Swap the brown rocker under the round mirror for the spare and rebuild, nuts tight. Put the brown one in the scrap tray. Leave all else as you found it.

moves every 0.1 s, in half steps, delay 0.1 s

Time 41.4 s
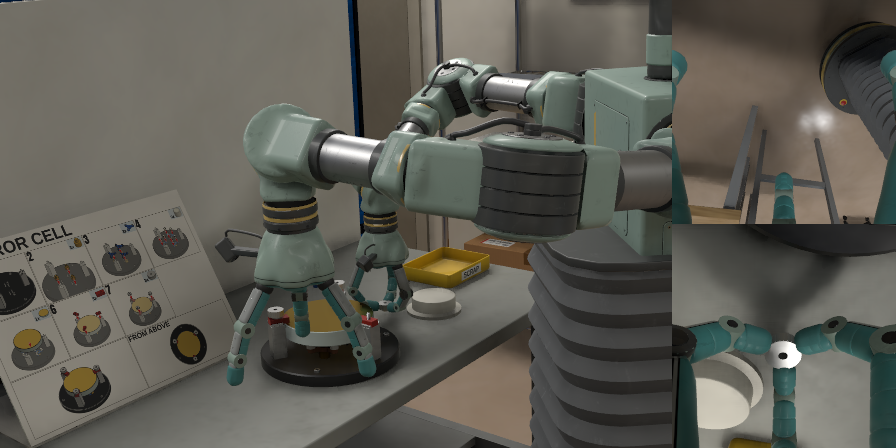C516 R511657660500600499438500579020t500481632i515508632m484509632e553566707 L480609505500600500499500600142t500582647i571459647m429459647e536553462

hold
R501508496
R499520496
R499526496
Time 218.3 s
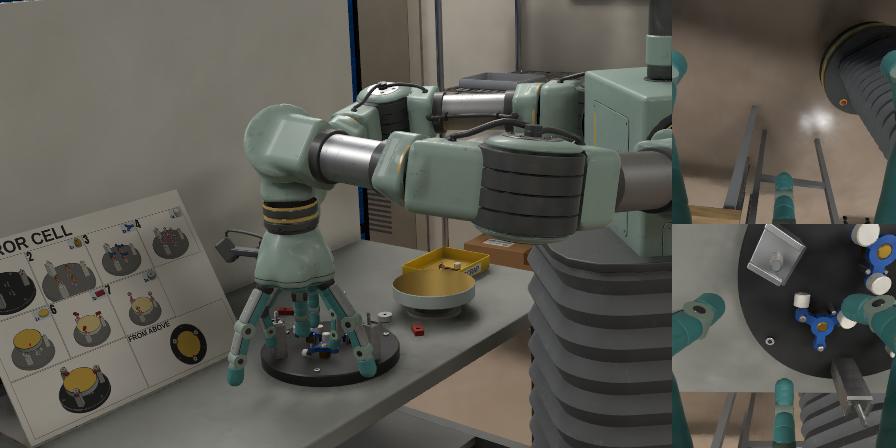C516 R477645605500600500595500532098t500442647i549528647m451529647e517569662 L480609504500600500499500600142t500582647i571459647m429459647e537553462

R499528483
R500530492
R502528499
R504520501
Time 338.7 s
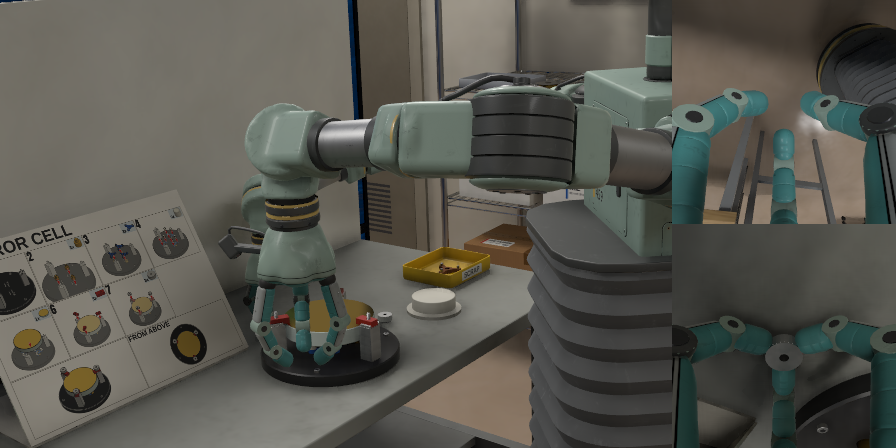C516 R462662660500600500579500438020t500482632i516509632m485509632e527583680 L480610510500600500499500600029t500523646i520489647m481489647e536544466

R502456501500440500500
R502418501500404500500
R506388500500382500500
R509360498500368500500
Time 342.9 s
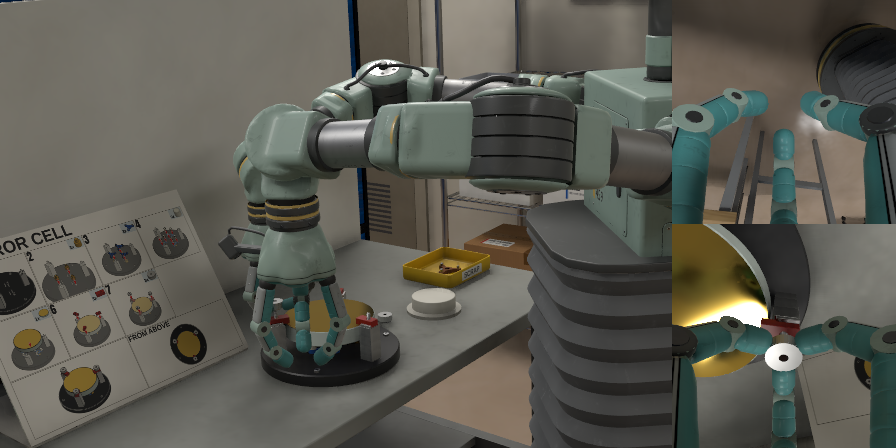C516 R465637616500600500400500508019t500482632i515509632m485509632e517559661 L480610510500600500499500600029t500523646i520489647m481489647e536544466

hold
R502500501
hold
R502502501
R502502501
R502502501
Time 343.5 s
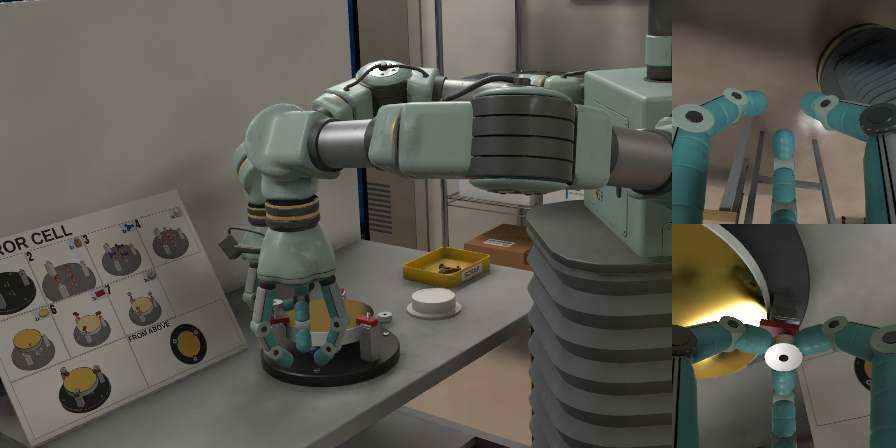C516 R465638616500600500400500508019t500482632i515509632m485509632e517559661 L480610510500600500499500600029t500523646i520489647m481489647e536544466

R503504503i492496495
R504504501
R504506501
R504506501
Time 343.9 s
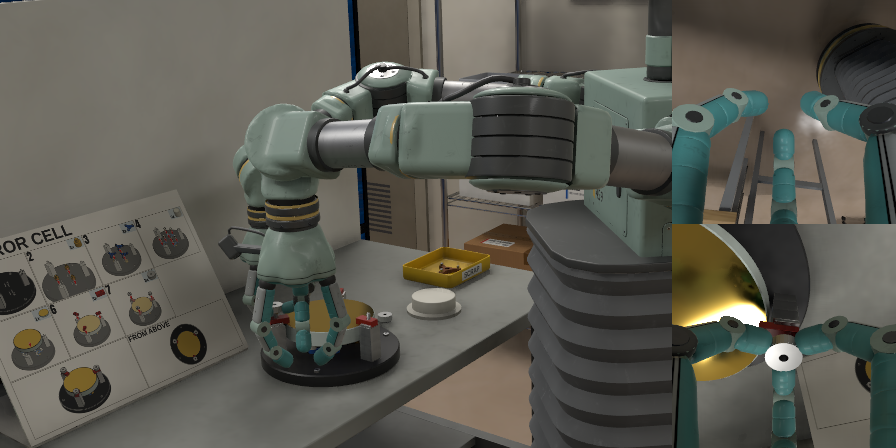C516 R465639616500600500400500508019t500482632i515509632m485509632e517560661 L480610510500600500499500600029t500523646i520489647m481489647e536544466

hold
R503502503
hold
hold
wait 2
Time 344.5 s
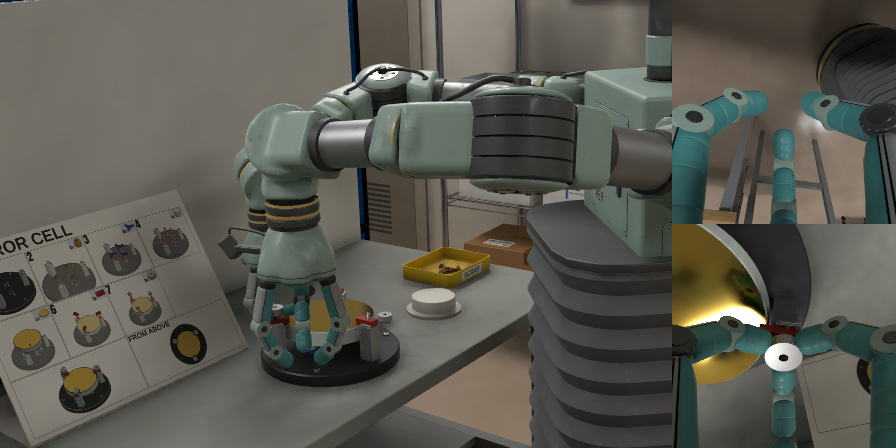C516 R465640616500600500400500508019t500482632i516508632m485509632e517561661 L480610510500600500499500600029t500523646i520489647m481489647e536544466

R503500503
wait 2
R503500503500548500500
R503500503500594500500
R503498503500632500500
R503498503499644502500
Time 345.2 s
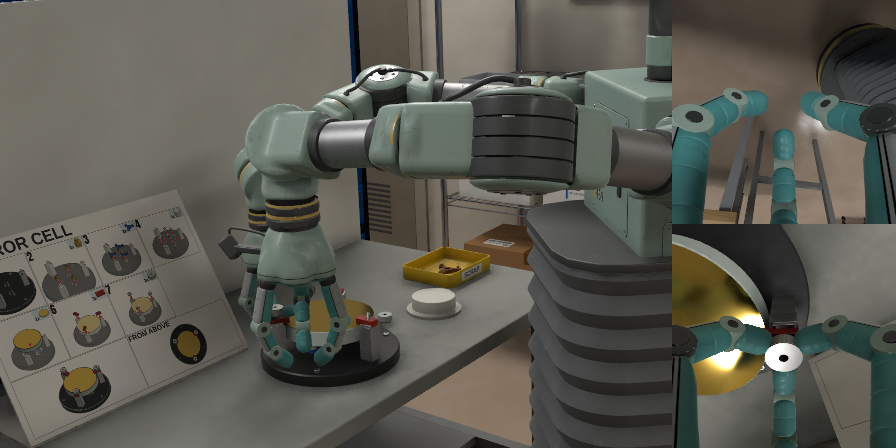C516 R465640616500600500411500545019t500482632i516508632m485509632e517561661 L480610510500600500499500600029t500523646i520489647m481489647e536544466

R504498501499648502500
R504498501499650502500
R504498501500650500500
R503498503500650500500
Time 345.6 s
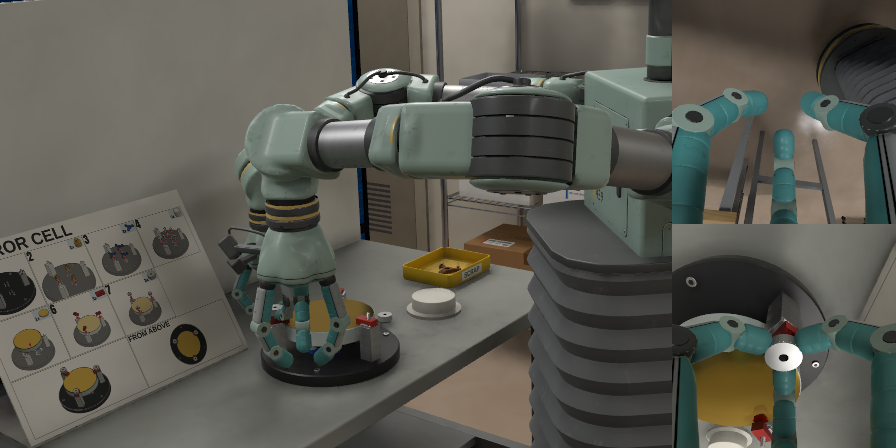C516 R465640616500600500473500596019t500482632i516508632m485509632e517563662 L480610510500600500499500600029t500523646i520489647m481489647e536544466

R504498501500650500500
R504496501500650500500
R502496501500650500500
R501496502500650500500
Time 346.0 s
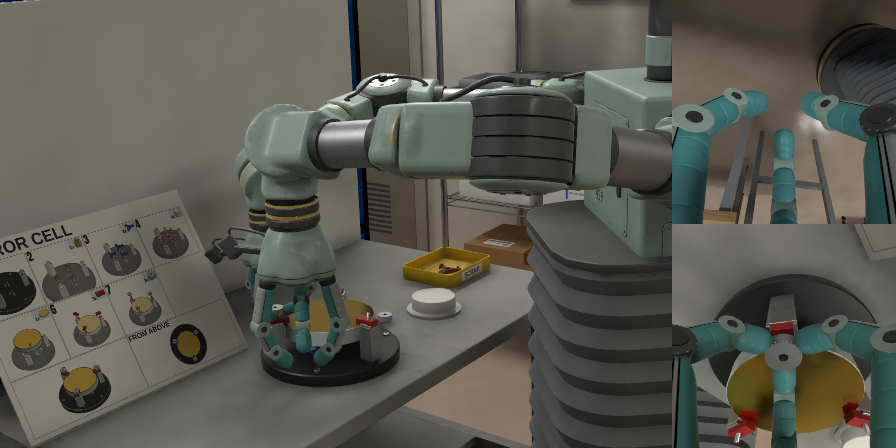C516 R465640616500600500553500585019t500481632i516508632m485509632e517565663 L480610510500600500499500600029t500523646i520489647m481489647e536544466

R501496502499650502500
R501496502499650502500
R503496503499650502500
R503496503500650500500
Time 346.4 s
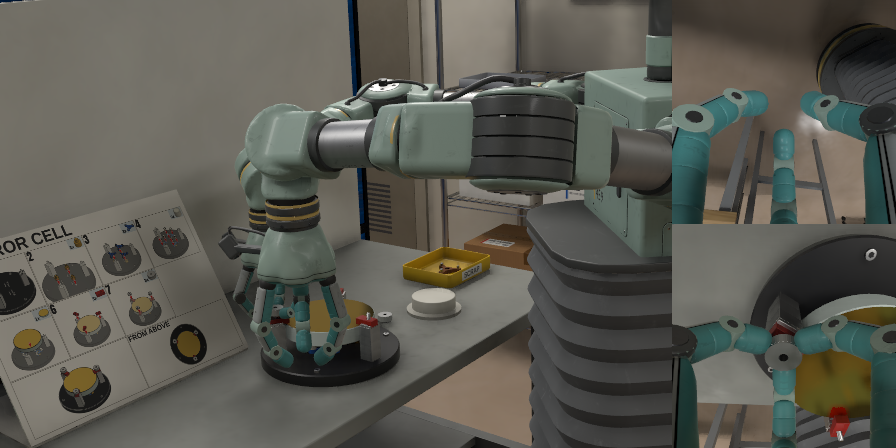C516 R465640616500600500599500517020t500481632i516508632m485509632e518568663 L480610510500600500499500600029t500523646i520489647m481489647e536544466

R503496503500648500500
R503496503500648500500e499530496
R503496503500650500500
R503496503500650500500i492497496m507495495
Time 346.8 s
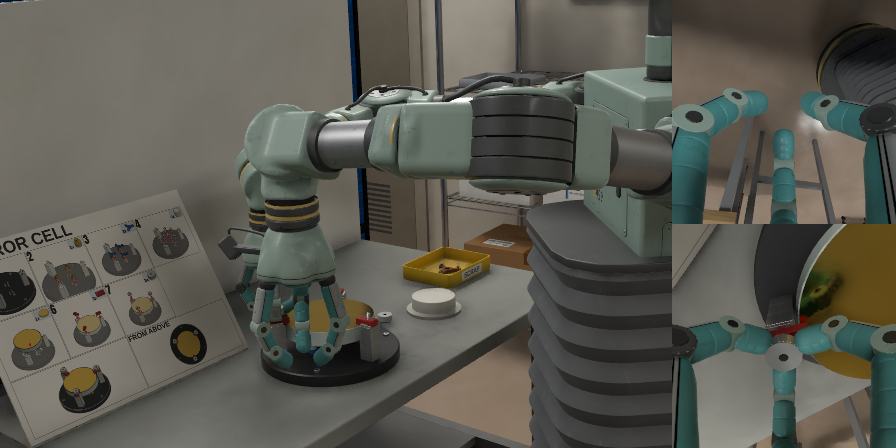C516 R465640616500600500579500438020t500482632i516508632m485509632e518572664 L480610510500600500499500600029t500523646i520489647m481489647e536543466

R503496503500650500500
R504496501500650500500
R504496501500650500500
R504496501500650500500
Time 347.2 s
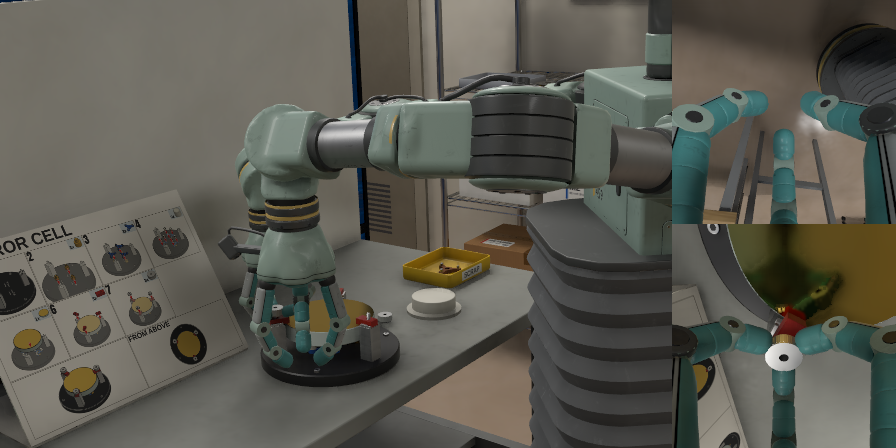C516 R465640616500600500507500400020t500482632i515509632m484509632e518576664 L480610510500600500499500600029t500523646i520489647m481489647e536543466

R503496503499650502500
R503496503499644502500t500503498i494497496m506496496
R503496503499616502500t500501499i498499499m502499499
R501496502498582499500t500499500i501500500m499500500
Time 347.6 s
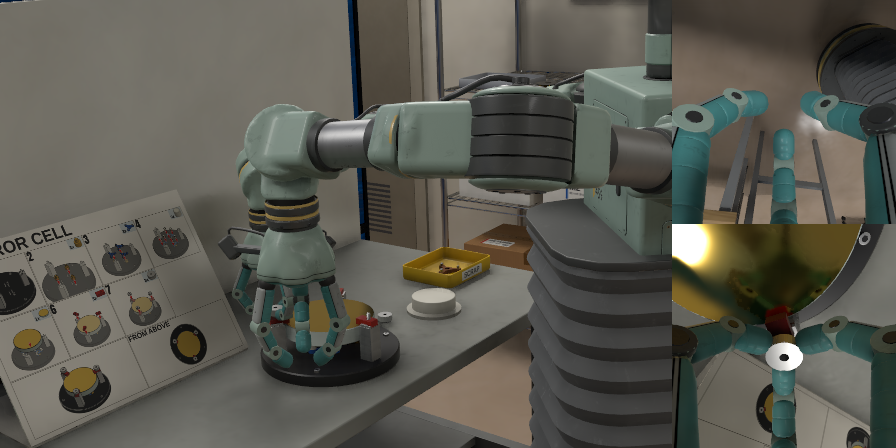C516 R465640616500600500433500425020t500482632i516509632m484509632e518580664 L480610510500600500499500600029t500523646i520489647m481489647e536543466

R502496501498546499500t500498500i501501500m498501500
Rt500496500i502502500m497501500
Rt500496500i503503500m496502500
R504498501t500496500i504503500m496502500
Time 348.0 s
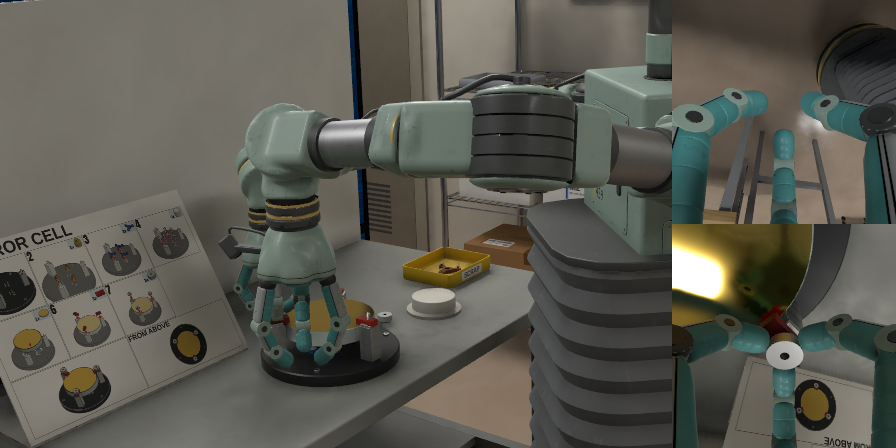C516 R465640616500600500420500440027t500478632i519511633m481511633e519581664 L480610510500600500499500600029t500523646i520489647m481489647e536543466

Ri503502500
hold
R504498501500474500500
R504496501500430500500
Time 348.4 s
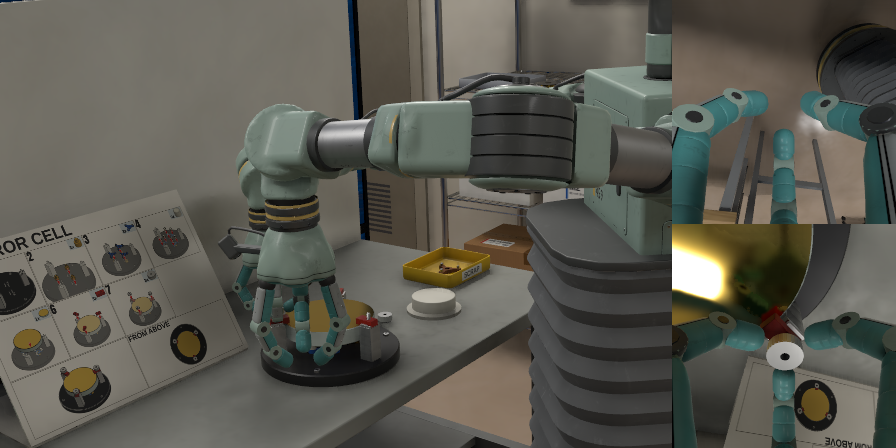C516 R465640616500600500421500439033t500476632i522512633m479512633e519581664 L480610510500600500499500600029t500523646i520489647m481489647e536543466

R502496501500388500500
R502496501500364500500
R502496501500354500500
R502496501499352502500
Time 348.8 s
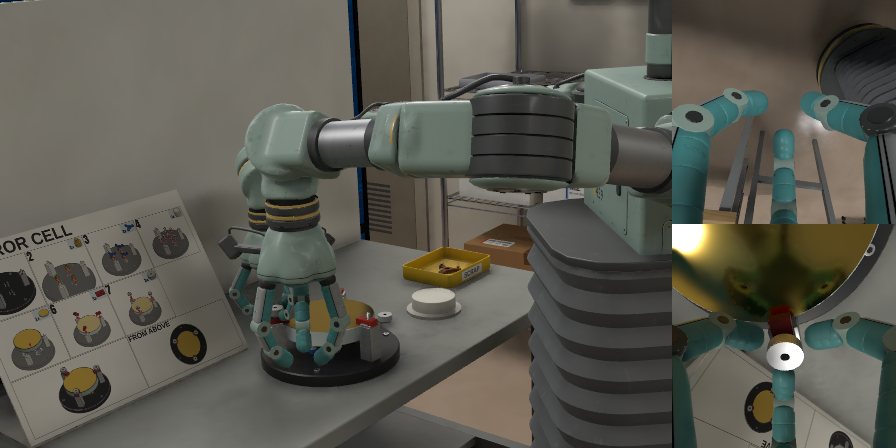C516 R465640616501600500477500403033t500476632i522513633m479512633e518577664 L480610510500600500499500600029t500523646i520489647m481489647e536543466

R504496501499350502500
R504498501500350500500
R504498501500350500500
R504496499500350500500
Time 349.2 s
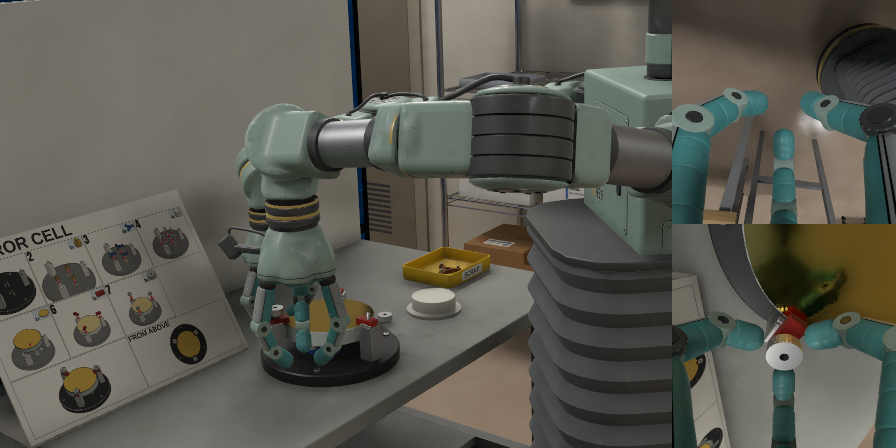C516 R465640616500600500557500418033t500476632i522513633m479512633e518573664 L480610510500600500499500600029t500523646i520489647m481489647e536543466

R504496501500352500500
R504496499500352500500
R502496501500352500500
R502496501499350502500
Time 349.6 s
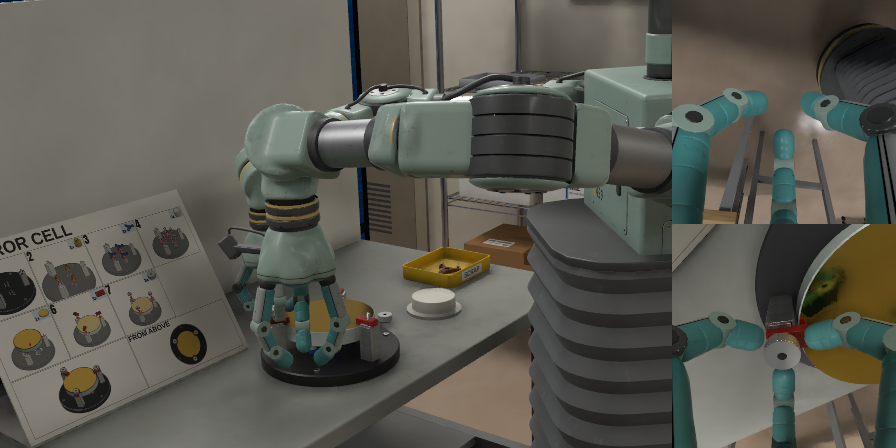C516 R466640616500600500599500487033t500476632i522513633m479512633e517569663 L480610510500600500499500600029t500523646i520489647m481489647e536543466

R501498502500350500500
R501498502500350500500
R501498502500350500500
R502498501500350500500
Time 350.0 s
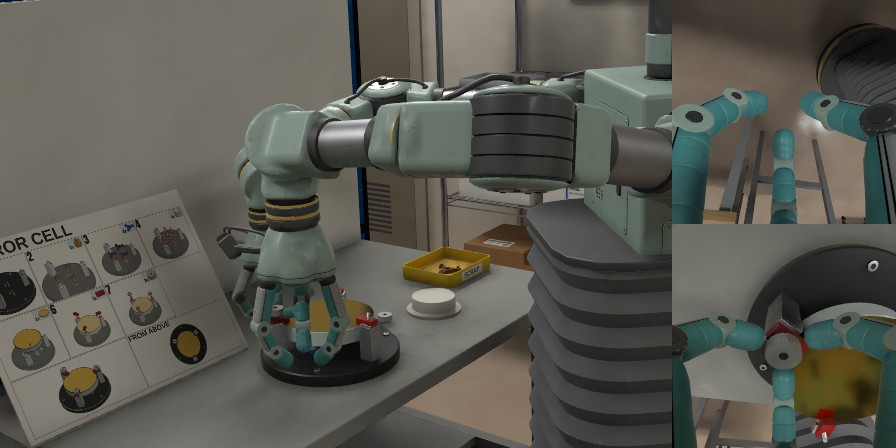C516 R465640616500600500576500565033t500476632i522513633m479512633e517566663 L480610510500600500499500600029t500523646i520489647m481489647e536543466

R502498501500350500500
R502498501500352500500
R504498501500352500500
R504496501498352499500
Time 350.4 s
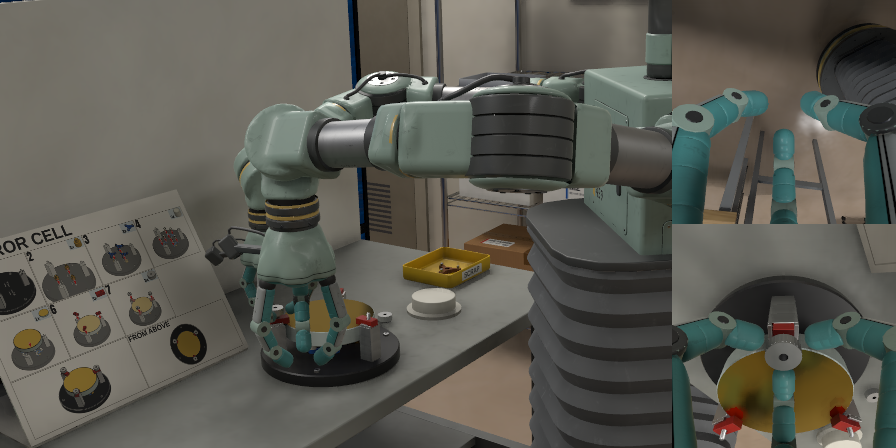C516 R465640616500600500503500600033t500476632i522513633m479512633e517563662 L480610510500600500499500600029t500523646i520489647m481489647e536543466

R504496501498350499500
R503498503500350500500
R503498503500350500500
R502498501500350500500
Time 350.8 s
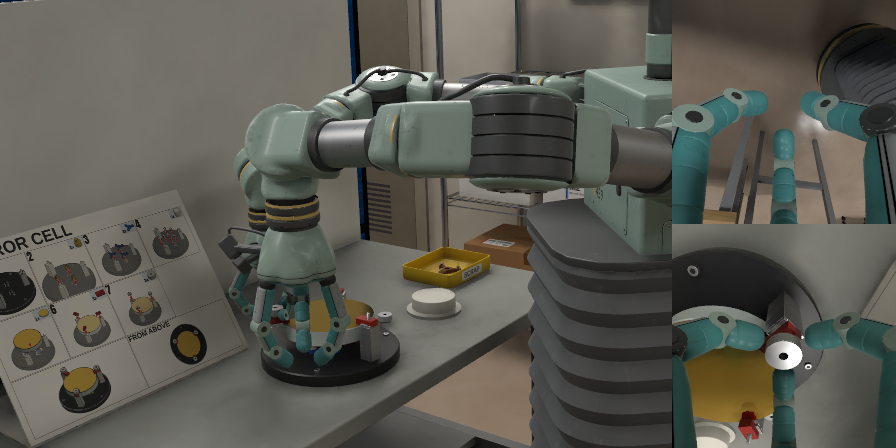C516 R465640616500600500428500569033t500476632i522513633m479512633e517561661 L480610510500600500499500600029t500523646i520489647m481489647e536543466

R502498501500368500500t500506500i496498500m504498500
R504498501500400500500
R504498501500438500500i496497500m504498500
Rt500498500i496497500m504498500
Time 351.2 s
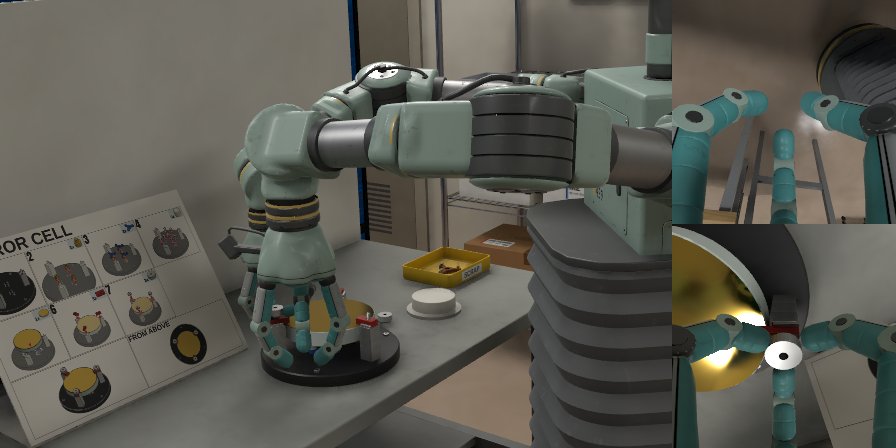C516 R465640616500600500401500513024t500481632i518511633m482510633e517560661 L480610510500600500499500600029t500523646i520489647m481489647e536543466

Ri496497500m504498500
Ri499500500m504497500
Rt500502499i497499498m503499498
Rt500505498i494497496m506497496
Rt500507496i490495493m508496493
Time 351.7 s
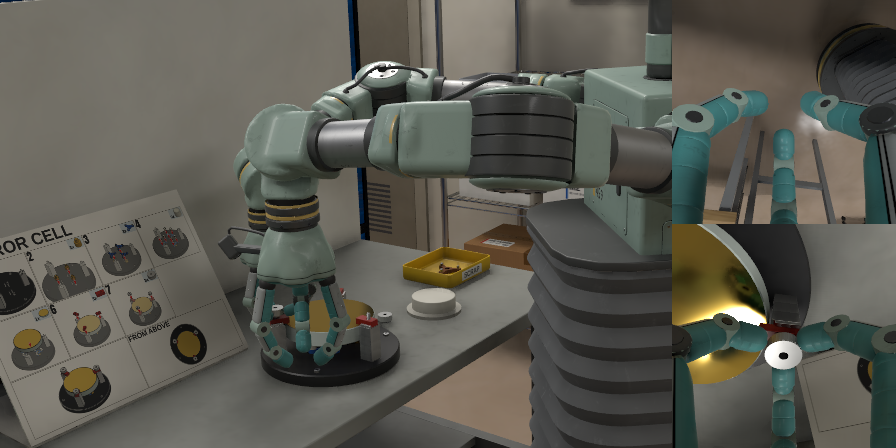C516 R465640616500600500400500508022t500479632i517509633m484509633e517560661 L480610510500600500499500600029t500523646i520489647m481489647e536543466

Rt500504498i494497496m505497496
R506496500t500503499
Rm505498497
R506494500
Ri494496496m507497496
Rt500503498i493495495m508496495
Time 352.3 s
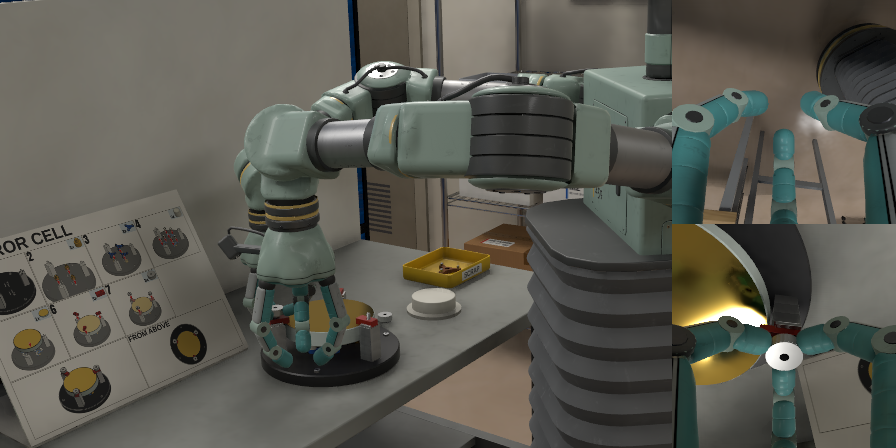C516 R465640616500600500400500509020t500481631i516510632m484509632e517560661 L480610510500600500499500600029t500523646i520489647m481489647e536543466

Rt500504498i492495495
hold
R504496499499506502500
R504496499499546502500
R504494499500590500500
R504494499500628500500
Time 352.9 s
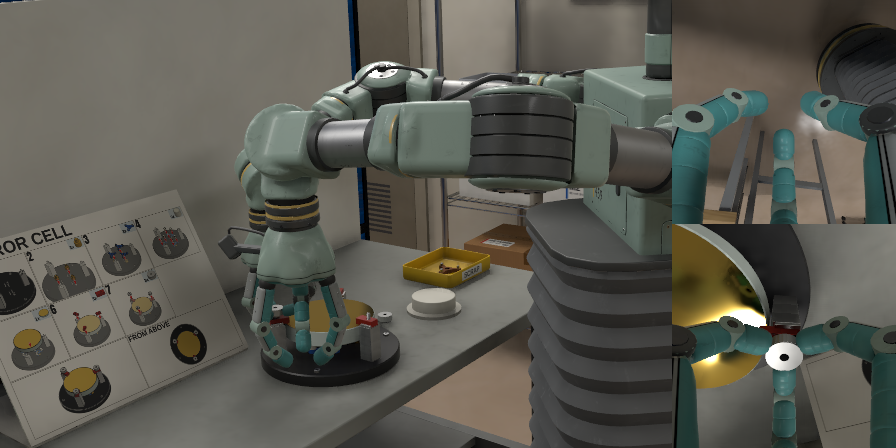C516 R465640616500600500404500527020t500482631i516509632m485509632e517560661 L480610510500600500499500600029t500523646i520489647m481489647e536543466

R504494499498644499500m508495495
R504496499500648500500i491496495e500520500
R504496499500650500500
R504496499500650500500
